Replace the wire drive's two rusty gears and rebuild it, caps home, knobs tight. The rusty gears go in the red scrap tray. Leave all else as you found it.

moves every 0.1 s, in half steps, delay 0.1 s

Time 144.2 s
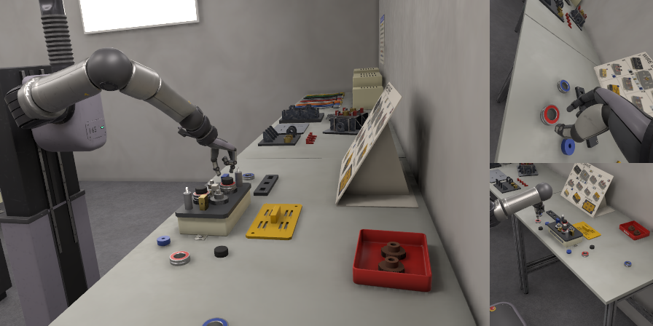C514 R478579546498600501586501550017t513519605i513560605m505537562r492534555e428500477

R498508506
hold
hold
hold
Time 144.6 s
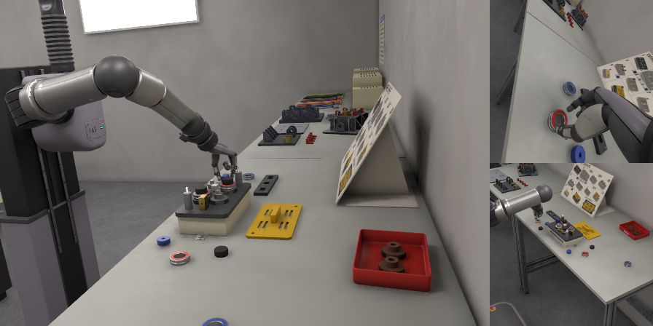C514 R478581547499600501587500550017t513519605i513560605m505537562r492534555e428501477

hold
R498500499
hold
hold
R500500500
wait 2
R500500500t500492500i500508500
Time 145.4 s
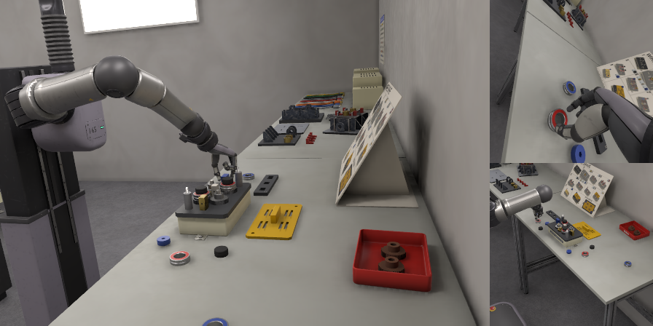C514 R478581547499600501587500550017t513519605i513560605m505537562r492534555e428501477

R498504499t500490500i500510500
R498512499
R498522499
R499524502
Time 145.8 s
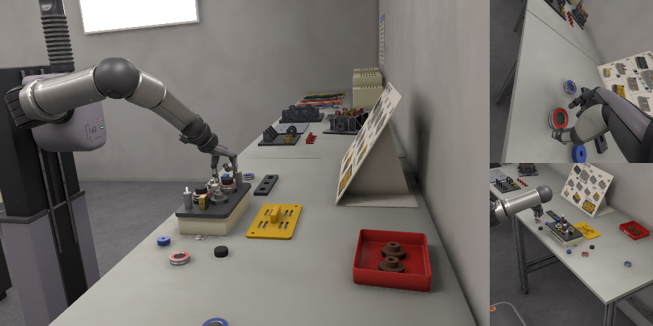C514 R478582546499600501587500550030t513510605i513569605m505537562r492534555e428502477

R501522503
R501514503
hold
hold
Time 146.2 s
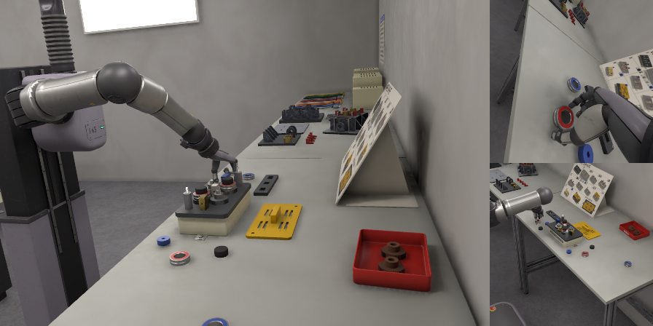C514 R479586547499600501587500550032t513509605i513570605m505537562r492534555e429505477

hold
Rt500505500i500496500
Rt500506500i500495500
Ri500495500
Rt500505500i500495500
Rt500504500i500495500
R499496502t500504500i500498500
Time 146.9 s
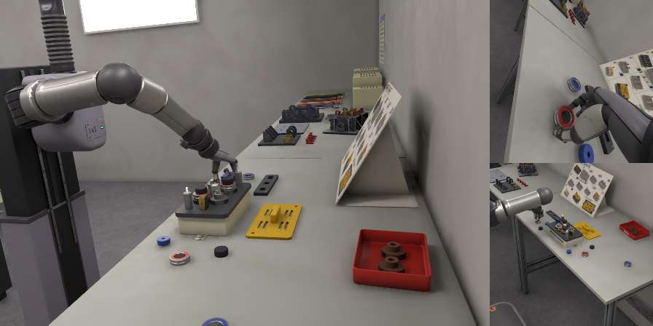C514 R479586547499600501587500550023t513514605i513564605m505537562r492534555e429505477

R499486502t500503499i500497499
R496460492t500507499i501493499m500500498r500500499
R493430478t500508498i501491498m500500497r500500497
R490410450498502499500t500509499i501491499
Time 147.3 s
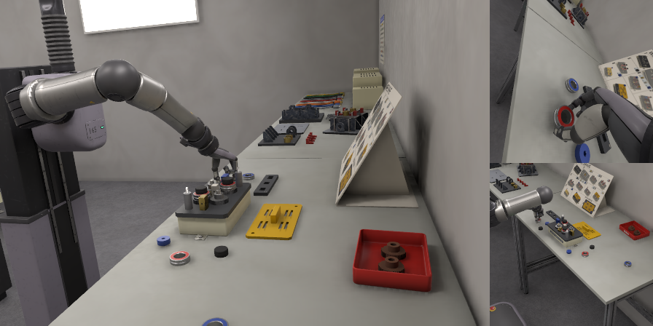C514 R478581545499600501587500550022t513516605i513563605m505537561r492534554e427501476

R491404424m500500497
R488414400500504500500r500500498e431438427
R487426387m500500497r500500498e421452420
R485440376e415468416
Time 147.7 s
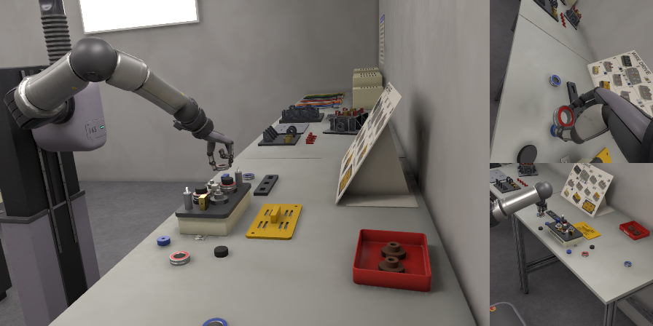C514 R477567531499600501588500548021t513516605i513563605m505537557r492534551e417490465

R485450372500502500500m500500497r500500498e410480420
R485462365e408496421
R484476366499504502500e411512428
R486498377t501509498m500501498r500501498
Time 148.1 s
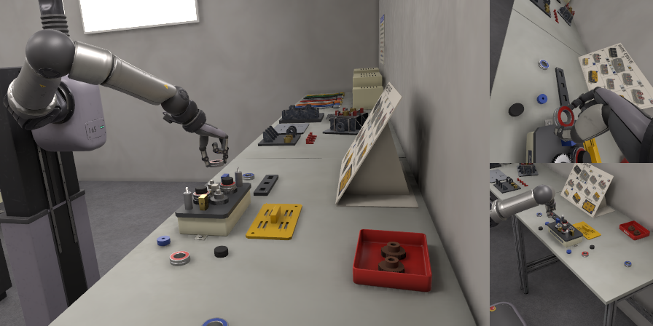C514 R474560508500600501588500547021t513516605i513563605m505537555r492534549e402488451

R487518395
R491532431
R495536465
R497528491t501508499r500501499
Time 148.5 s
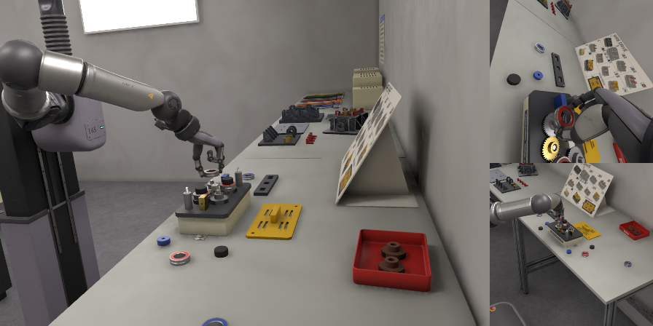C514 R473564494499600501589500546022t513516604i513563605m505538553r492535548e395493445

hold
hold
hold
hold
hold
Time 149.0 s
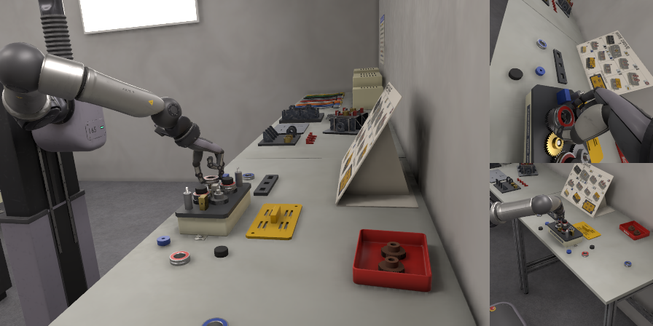C514 R473566494499600501589501546022t513516604i513563605m505538553r492536547e395493445

hold
R499498504
hold
R499498504
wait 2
R501508503
R501516503
R502522501
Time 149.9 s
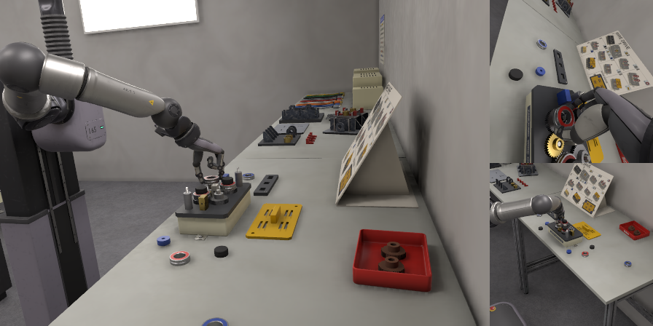C514 R473567494499600501589501546022t513516604i513563605m505538553r492536547e396493445

R502520501
hold
hold
R499500502
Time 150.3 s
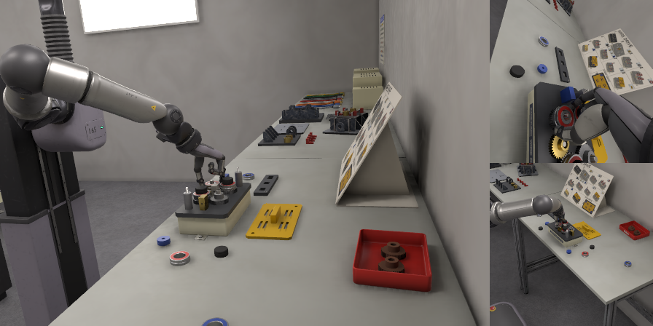C514 R473570494499600501589501546022t513516605i513562605m505538553r492536547e397494446

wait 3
R499500502t500507499i500493499
Rt500502500i500498500
Rt500499500i500501500
R501496503t500498500i500502500
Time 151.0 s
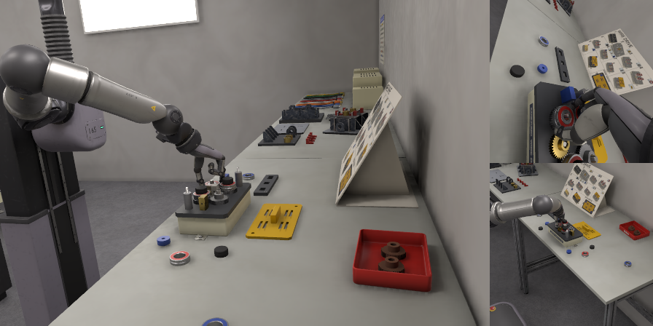C514 R473570494499600501589501546023t513515605i513563606m505538553r492536547e397494445

R499470502t500497500i500503500
R497438498t500496500i500504500
R491420474500496500500t500496500i500504500m500499504r500499504e451492479
R485424444500490500500m500500505r500498505
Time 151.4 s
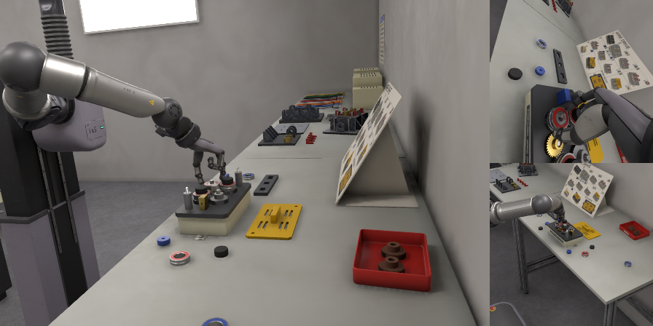C514 R473562493499600501588501547029t513511605i512568606m505538554r492536548e393492445

R477446409500482500500m500500505r500498506
R472472384500478500500m500500505r500499505
R472496370500474500500m500499504
R474514367500474500500m500499503r500500502
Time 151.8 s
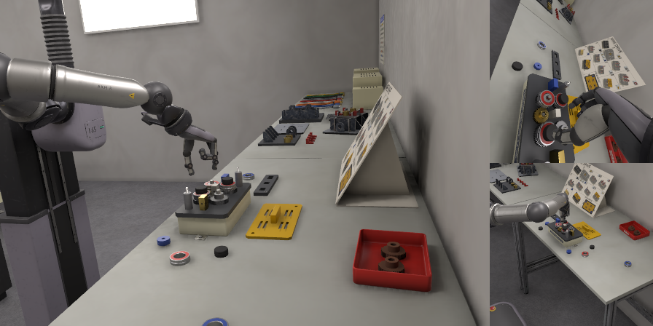C514 R469556476499600501583500556031t513510605i512569605m505537560r492534554e381498438

R474526367500472500500
R476536368498472499500m500500501
R474546371498472499500
R473556376498474499500
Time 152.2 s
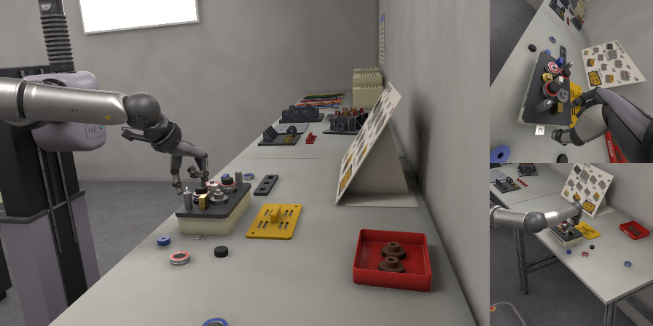C514 R465560456499600501575500567030t513510605i512569605m505536562r492534555e376504436

R472568384500474500500
R474578396500474500500
R482582420497478501500
R490578447497482501500
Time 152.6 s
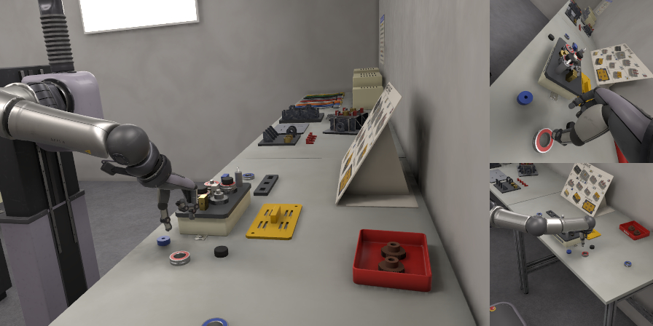C514 R460574435499600502563500578030t513510605i512569605m505537562r492534555e380510436

R496554473
R500528490498494499500
hold
hold
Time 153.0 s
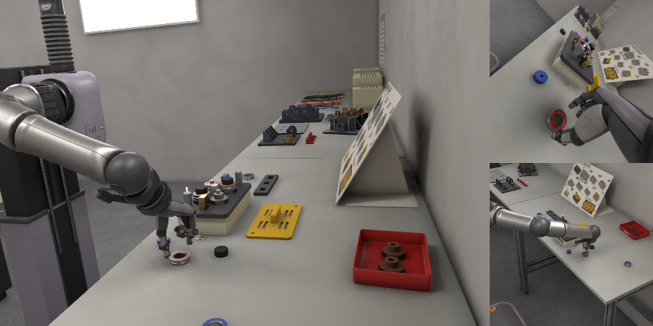C514 R460581432499600501559500581030t513510605i512569605m505537562r492534555e383513437

hold
R498502503
R499504504e497510498
R497514505
R498522503
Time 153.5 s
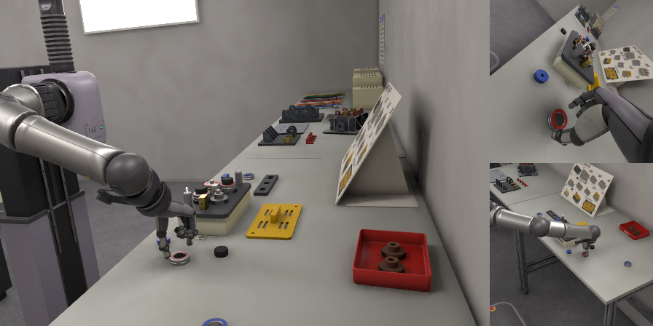C514 R460581432499600500559500581030t513510605i512569605m505537562r492534555e383514437

R499524502
R501522503
hold
R501506503
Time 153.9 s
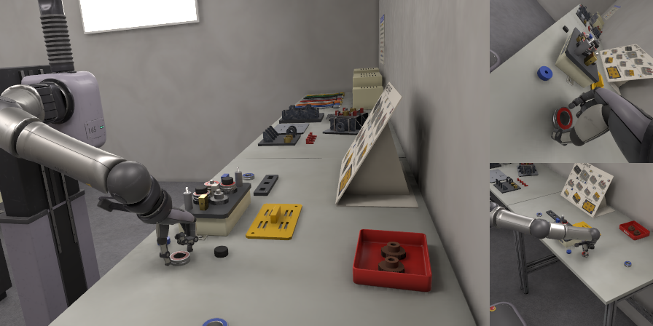C514 R460585432499600500559500581030t513510605i512569605m505537562r492534555e384516437

hold
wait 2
Rt500505500i500495500
hold
Ri500495500
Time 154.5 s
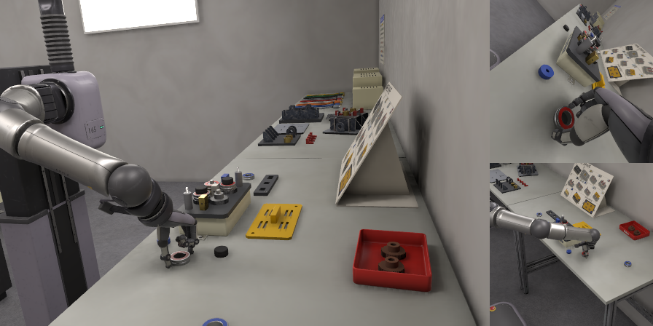C514 R460586432499600500559500581030t513510605i512568606m505537562r492534555e384516437

Rt499504500i500494500
R499496502t499504500i500494500
R499492502t500501500i501498500
R499474504t501505499i501494499m500500499r500500499
